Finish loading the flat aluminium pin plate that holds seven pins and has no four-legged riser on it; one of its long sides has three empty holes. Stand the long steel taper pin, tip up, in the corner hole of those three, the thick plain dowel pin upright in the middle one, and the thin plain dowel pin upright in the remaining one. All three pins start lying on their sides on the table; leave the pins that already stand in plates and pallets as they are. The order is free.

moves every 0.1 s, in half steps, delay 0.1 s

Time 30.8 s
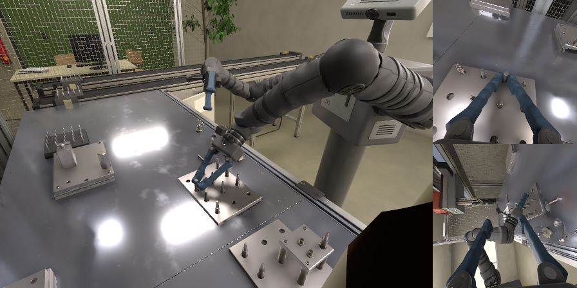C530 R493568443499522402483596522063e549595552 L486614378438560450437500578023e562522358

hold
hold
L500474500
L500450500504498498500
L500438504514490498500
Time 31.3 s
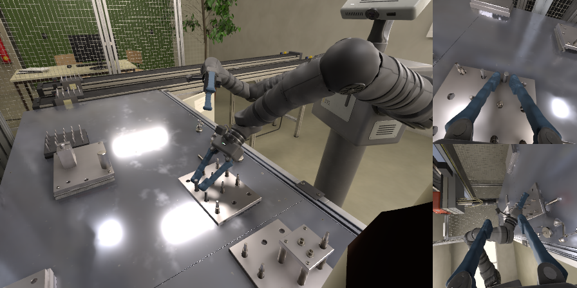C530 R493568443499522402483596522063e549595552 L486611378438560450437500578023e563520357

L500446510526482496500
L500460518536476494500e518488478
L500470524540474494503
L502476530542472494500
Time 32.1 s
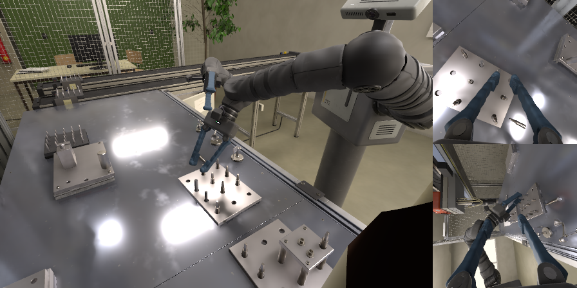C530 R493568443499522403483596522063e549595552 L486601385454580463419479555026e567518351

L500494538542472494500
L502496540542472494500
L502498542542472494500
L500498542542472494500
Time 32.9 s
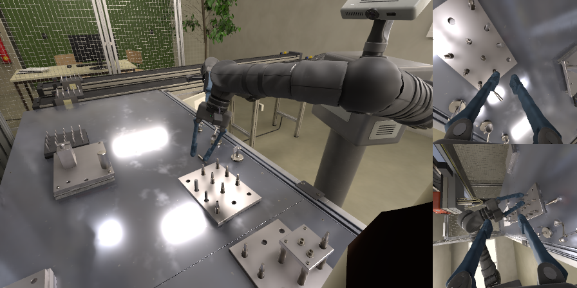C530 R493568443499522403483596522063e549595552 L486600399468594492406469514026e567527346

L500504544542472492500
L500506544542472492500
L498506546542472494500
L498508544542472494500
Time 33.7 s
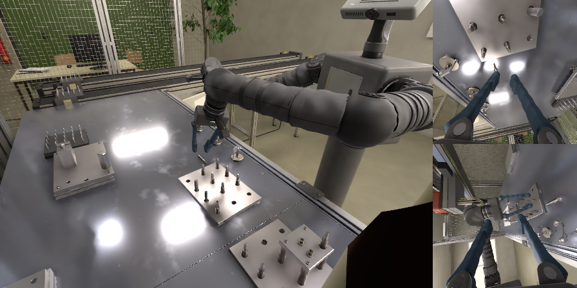C530 R493568443499522402483596522063e549595552 L486602414472591529407481468026e567544340

L500516542542474494500
L500520540540474494500e512554480
L500520534538476494500
L498526528530480496500
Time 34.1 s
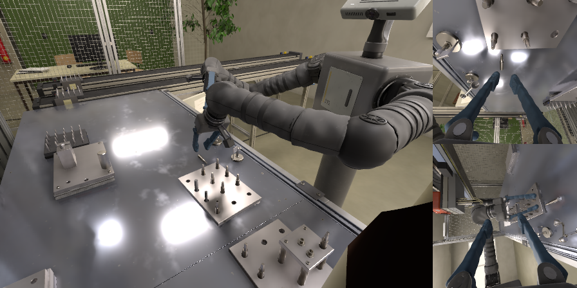C530 R493568443499522402483596522063e549596552 L486605421470584545413494452026e569552337

L498530522522486498500
L500524514
L500514506
hold
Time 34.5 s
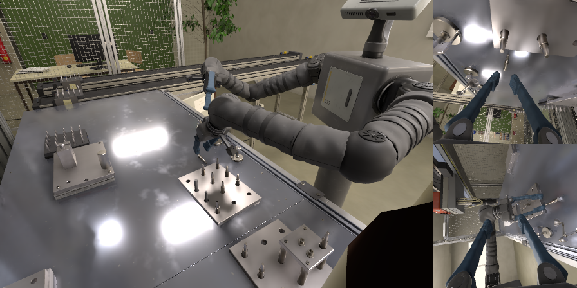C530 R493568443499522402483596522063e549596552 L486608424468580550416500446026e569558336

hold
hold
L500520500
L500540502500498500500
L500552502
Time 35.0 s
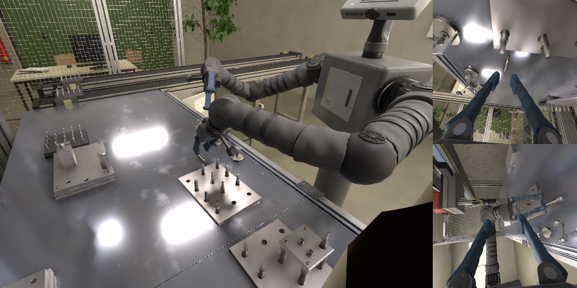C530 R493568443499522402483596522063e549595552 L486610423467580551416500446026e570559336

L500548502
L500536500
L500526500
L500516500
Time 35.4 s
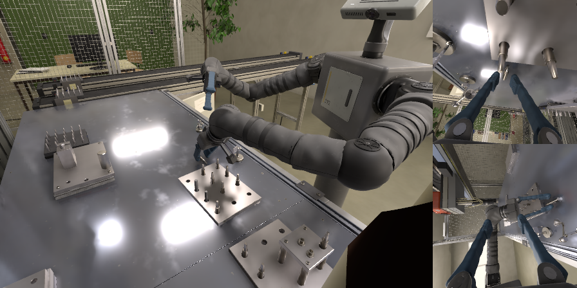C530 R493568443499522402483596522063e549595552 L486617424467580550416500446026e570563336

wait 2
L502506500500500498490
L502506500500500498490
L502506500500500498490
hold
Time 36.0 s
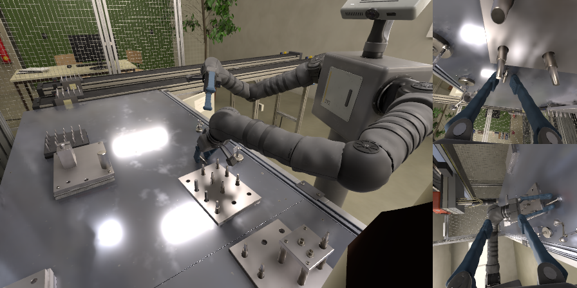C530 R493568443499522402483596522063e549595552 L486618424467580551416500446026e570563336

L502506500500500500490
L502506502500500500483
hold
hold
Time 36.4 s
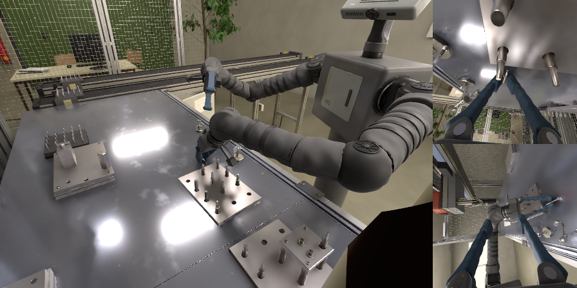C530 R493568443499522402483596522063e549595552 L486618424467580550416499446010e570563336

L500502500
L500492500
L500476500
L500456500
L500442500
L500454500
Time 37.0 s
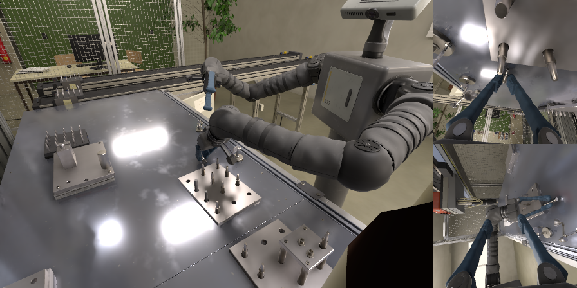C530 R493568443499522402483596522063e549595552 L486616424467580550416500446010e570562336

hold
L500490502
hold
hold
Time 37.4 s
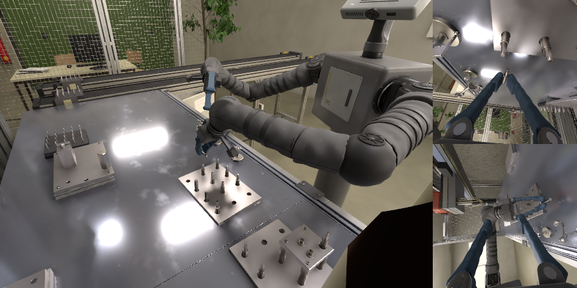C530 R493568443499522402483596522063e549595552 L486610424467580550416500446010e570559336

L500500500
L500498498496504500500
L500496496490510500500
L500492492482516502500
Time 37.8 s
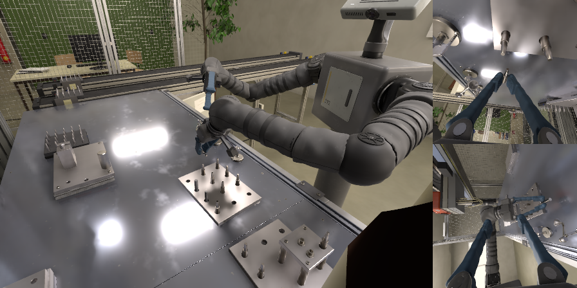C530 R493568443499522402483596522063e549595552 L486609424468581550415499447010e569558336

L498490486474522504500
L496488480468526504500
L496490476464530504500
L494490472462530504500
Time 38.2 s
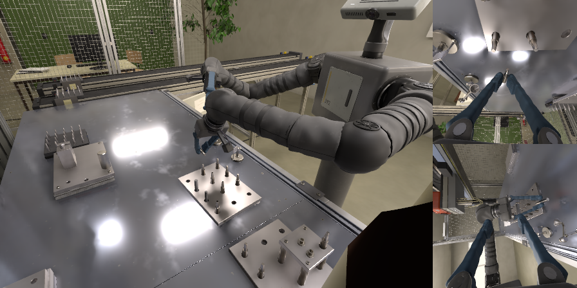C530 R493568443499522403483596522063e549595552 L485608421472587541409489460010e566552340

L494492470462532504500
L494494468462532504500
L494496468462532504500
L494496468462530506500
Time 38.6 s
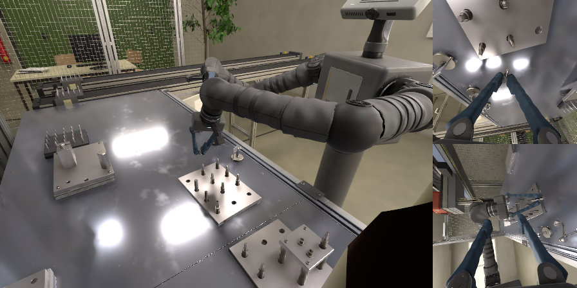C530 R493568443499522403483596522063e549595552 L484607417476593528404482478010e564546344

L492496466462530506500
L492496466464530506500
L490496464464532504500
L490496464464532504500
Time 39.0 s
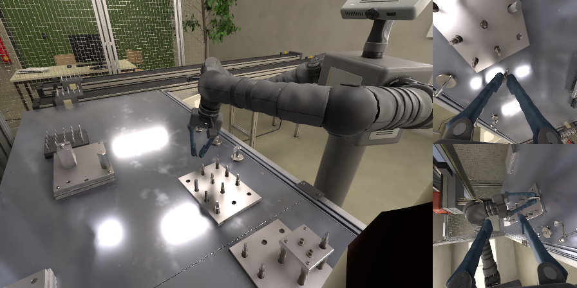C530 R493568443499522403483596522063e549595552 L483606411476596513403476499010e562539348

L490496464462532504500
L492498464462530506500
L492498464462530506500
L492500464462530506500
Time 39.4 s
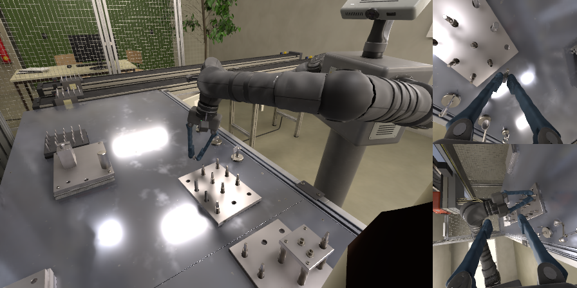C530 R493568443499522403483596522063e549595552 L482606405474596495406475524010e561533353

L490500464462532504500
L490502464464532504500
L490502464464532504500
L490502464464530506500e500472520
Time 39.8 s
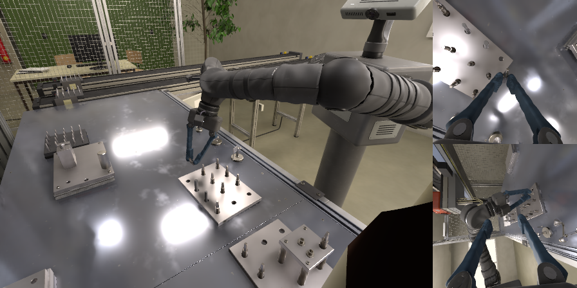C530 R493568443499522402483596522063e549595552 L480606399469593481413480545010e561529356

L490504466462530506500
L490504466462530506500
L490506466462532504500
L490508468466530504500
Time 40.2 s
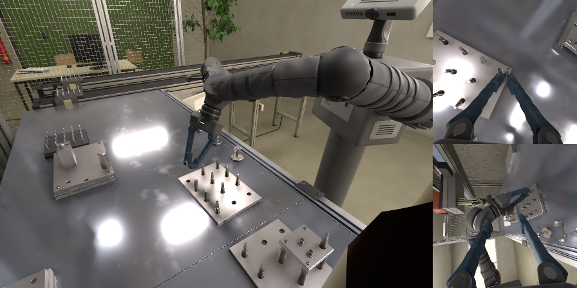C530 R493568443499522402483596522063e549595552 L478607393461586468423489563010e561525359

L492510474468528504500
L494514478474522504500
L494516484482516502500
L496516488490508502500
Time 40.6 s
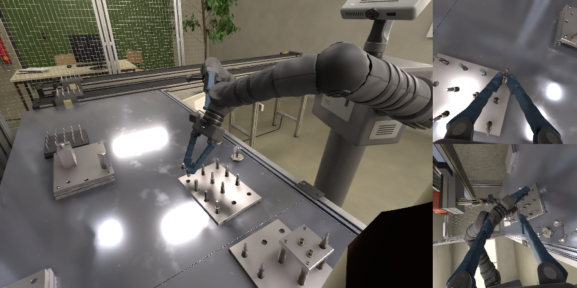C530 R493568443499522402483596522063e549595552 L477609389455580460432498574010e560524361

hold
hold
hold
hold
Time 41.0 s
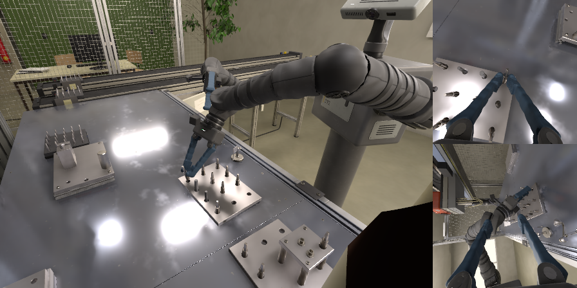C530 R493568443499522402483596522063e549595552 L477610389454579460434499575010e560524361

L500506498498502498500
L500512498
L500514498
L500510500498500500500
L498506498
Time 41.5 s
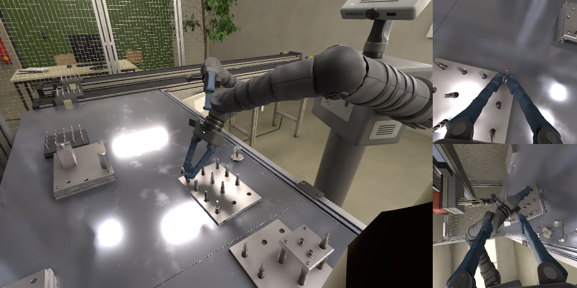C530 R493568443499522403483596522063e549595552 L477612388454579459434501575010e560525361

L498504498496500504500
L500504500492500508500
L502504502488500514500
L502504504484500516500
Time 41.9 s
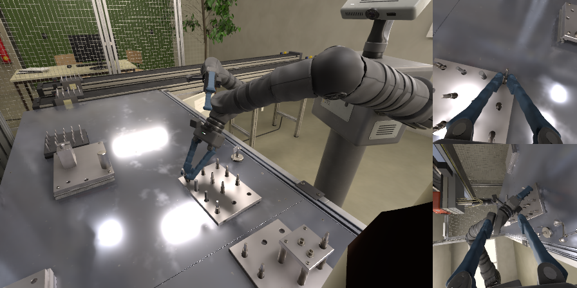C530 R493568443499522402483596522063e549595552 L477613388451576456434501575010e559525363

L504504504484500516500
L502502502488500512500
hold
L500500500
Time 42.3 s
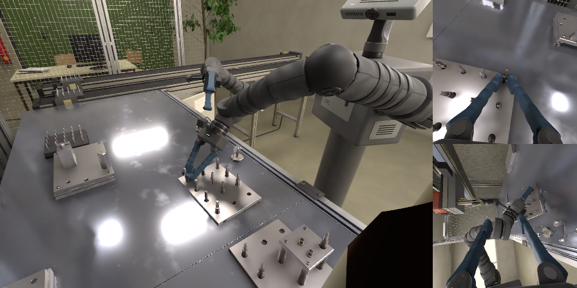C530 R493568443499522402483596522063e549595552 L477613389446568451434501575010e558525366

hold
hold
L502504500496500506500
L502506502490500512500
L504508502488500514500
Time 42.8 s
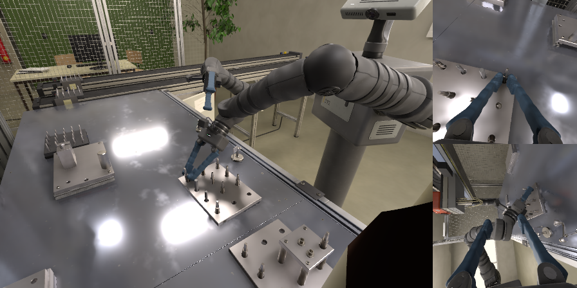C530 R493568443499522402483596522063e549595552 L477614389445567450434501575010e558525366

L502506504490500512514
L502502502494500508500
hold
hold
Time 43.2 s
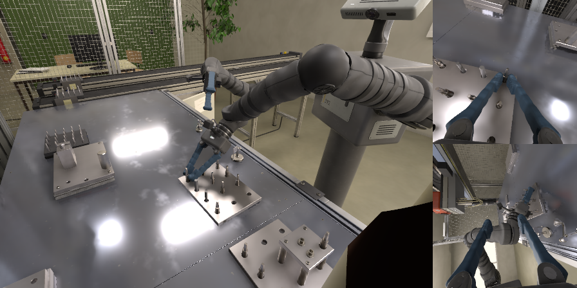C530 R493568443499522402483596522063e549595552 L477614389440560447434501575010e556525370

L500502500
hold
hold
hold
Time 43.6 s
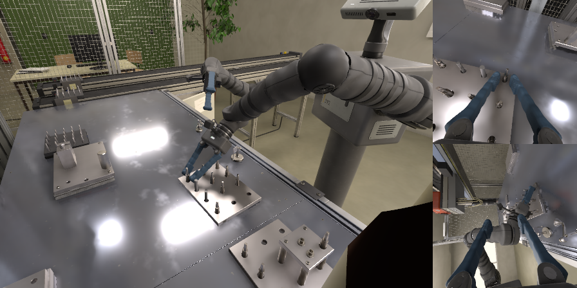C530 R493568443499522402483596522063e549595552 L478614389440560447434500575024e556525370

hold
L500480500
L500456500
L502424502
L508408508
